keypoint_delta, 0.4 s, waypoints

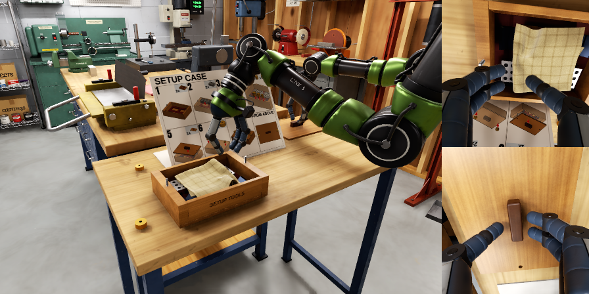R 315 386 1137, 2 100 -3, 51 -4 -86, 30, tips 0 -24 145, 12 23 147, -12 24 147. L 18 308 676, 0 100 0, -85 0 -53, 26, tips 0 22 145, 12 -21 147, -12 -21 146. Base. Camera 427, 0 41 91, 100 0 0

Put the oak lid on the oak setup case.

R500512500497500505502500497t500499500i500501500m500501500 L500500500504500502496500498t500500500i500499500m500500500 B500500500
